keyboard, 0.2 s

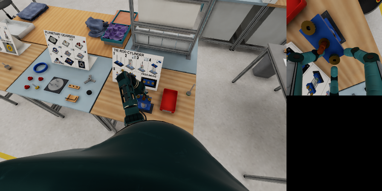R -36 762 427, 0 100 1, -98 0 -19, 51, tips 0 -34 152, 29 17 152, -29 17 152. Base. Camera 1720, 0 87 50, 100 0 0

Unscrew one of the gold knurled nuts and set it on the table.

> r1 s1 e1
